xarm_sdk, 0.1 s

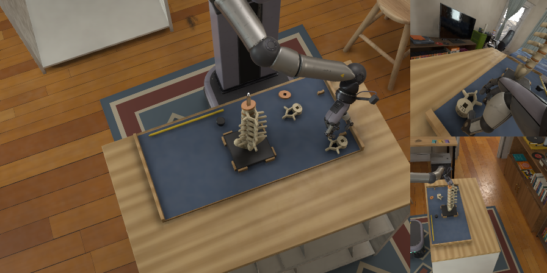R 556 70 843, 44 10 -89, 21 -98 0, 25, tips 13 13 91, 13 65 91, 5 36 62, -8 34 55. Base. Camera 1182 -480 2475, -43 8 -90, 33 94 -7
arm.set_servo_cartesian([555.8, 70.3, 842.8, 179.9, -27.0, 12.4])
arm.set_gripper_position(261)
arm.move_thumb(13.3, 13.3, 90.8)
arm.move_index(13.3, 65.0, 91.1)
arm.move_middle(5.2, 36.4, 62.2)
arm.move_ring(-8.3, 33.9, 55.4)
base.move(0.0, 0.0, 0.0)

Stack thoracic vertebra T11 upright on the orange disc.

arm.set_servo_cartesian([557.0, 71.7, 838.7, 179.9, -27.0, 12.4])
arm.set_gripper_position(260)
arm.move_thumb(13.2, 13.2, 90.8)
arm.move_index(13.1, 65.0, 91.0)
arm.move_middle(5.2, 36.3, 62.6)
arm.move_ring(-8.3, 33.9, 54.7)
base.move(0.1, -0.1, 0.0)
